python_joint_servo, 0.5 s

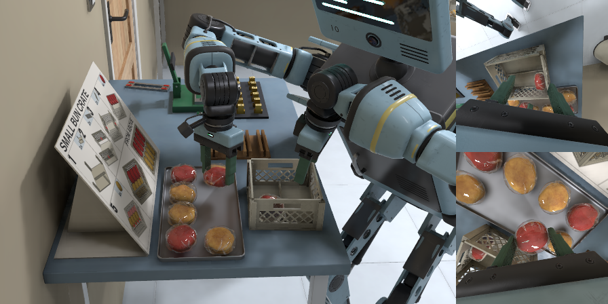R joints 149 42 -106 108 -72 83 57, 499 -183 76, 4 4 -100, 11 -99 -3, 64. L joints 141 23 -80 107 -67 87 21, 414 6 151, -4 -23 -97, 92 36 -13, 67. Torso joints 303. Base. Camera 1172 625 756, -57 -65 -51, -76 65 1
right.servo_j([2.608, 0.726, -1.847, 1.883, -1.265, 1.451, 0.993])
right.gripper.move(0.064)
left.servo_j([2.455, 0.395, -1.390, 1.874, -1.169, 1.526, 0.359])
left.gripper.move(0.067)
torso.move(0.303)
base.move(0.000, 0.000, 0.000)

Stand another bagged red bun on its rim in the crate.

right.servo_j([2.564, 0.888, -1.700, 2.001, -1.312, 1.256, 0.527])
right.gripper.move(0.061)
left.servo_j([2.484, 0.403, -1.466, 1.702, -0.972, 1.437, 1.118])
